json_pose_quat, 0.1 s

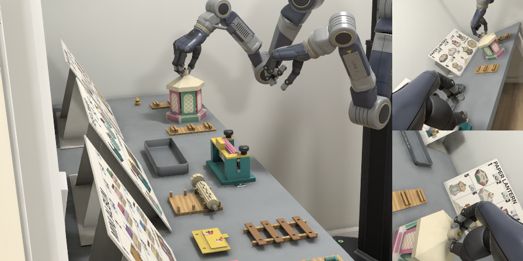R 478 -343 164, 13 -22 -97, 96 26 7, 15, tips 15 33 124, 24 65 125, 6 61 125, -10 42 56, -22 42 51. L 441 131 210, 17 -30 -94, -47 81 -34, 16, tips 15 -31 125, 23 -63 126, 7 -62 125, -10 -40 66, -21 -39 59. Base. Camera 1459 1535 630, -45 -84 -30, -87 48 -4
{"right": {"position": [0.478, -0.343, 0.164], "rotation": [0.119, 0.608, 0.783, -0.050], "gripper": 0.015, "thumb": [0.015, 0.033, 0.124], "index": [0.024, 0.065, 0.125], "middle": [0.006, 0.061, 0.125], "ring": [-0.010, 0.042, 0.056], "little": [-0.022, 0.042, 0.051]}, "left": {"position": [0.441, 0.131, 0.210], "rotation": [0.044, -0.256, 0.951, -0.167], "gripper": 0.016, "thumb": [0.015, -0.031, 0.125], "index": [0.023, -0.063, 0.126], "middle": [0.007, -0.062, 0.125], "ring": [-0.010, -0.040, 0.066], "little": [-0.021, -0.039, 0.059]}, "base": [0.000, 0.000, 0.000]}

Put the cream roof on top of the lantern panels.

{"right": {"position": [0.478, -0.344, 0.160], "gripper": 0.001, "thumb": [0.016, 0.051, 0.118], "index": [0.023, 0.057, 0.123], "middle": [0.005, 0.050, 0.120]}, "left": {"index": [0.024, -0.063, 0.126], "middle": [0.007, -0.063, 0.125]}}
